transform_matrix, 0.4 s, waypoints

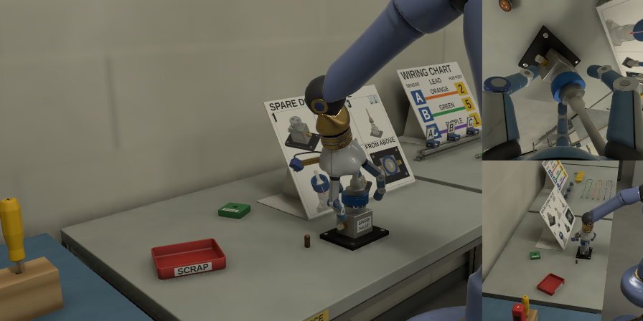R 383 -246 89, -7 -42 -91, -13 -90 42, 84, tips 0 -49 147, 44 26 147, -43 25 147. Camera 57 733 443, 50 -83 -25, -86 -51 -4
matrix: 0.989 -0.130 -0.071 0.383 -0.147 -0.896 -0.419 -0.246 -0.009 0.425 -0.905 0.089; gripper: 0.084; thumb: 0.000 -0.049 0.147; index: 0.044 0.026 0.147; middle: -0.043 0.025 0.147

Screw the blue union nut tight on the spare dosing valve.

matrix: 0.819 0.524 0.232 0.374 0.573 -0.744 -0.343 -0.247 -0.007 0.414 -0.910 0.088; gripper: 0.083; thumb: 0.000 -0.049 0.146; index: 0.043 0.025 0.147; middle: -0.044 0.025 0.147
